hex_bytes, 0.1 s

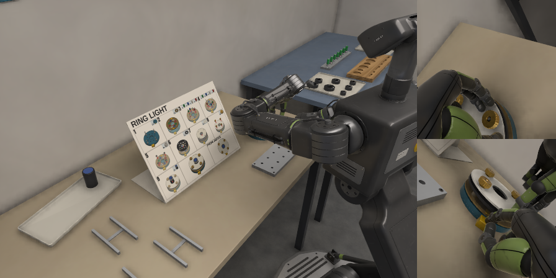R 367 772 1177, -30 95 12, -88 -32 35, 0, tips 33 78 94, 29 110 121, 5 40 64, -10 38 59, -22 38 55. L 286 709 1243, 0 100 -1, 47 -1 -88, 36, tips 15 -21 125, 24 -72 126, 6 -72 125, -10 -40 66, -21 -39 60. Base. Camera 1614, -1 55 83, 100 2 0

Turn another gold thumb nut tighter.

800800800800800800FFF800800800800800800800800800800800800800800800800800800800800800BB6800800800800800800800800800800800800800800800800800800
